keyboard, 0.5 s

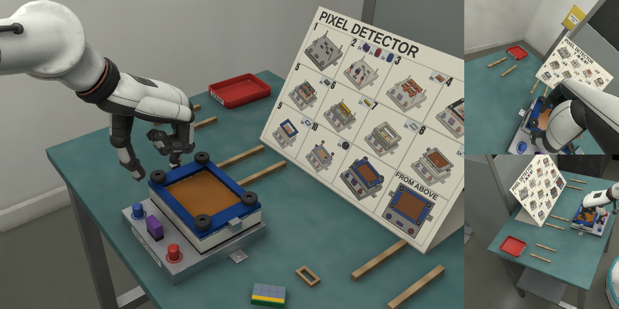R -134 496 662, 0 100 0, 81 0 59, 28, tips 21 31 177, 22 100 178, 9 62 105, -14 57 94, -30 55 85. Base. Camera 611, -1 59 81, 100 2 0

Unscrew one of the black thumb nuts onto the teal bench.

> f9 s1 x10 thumb 0 4 0 index 0 -2 0 middle 0 0 -1 little 0 0 -1
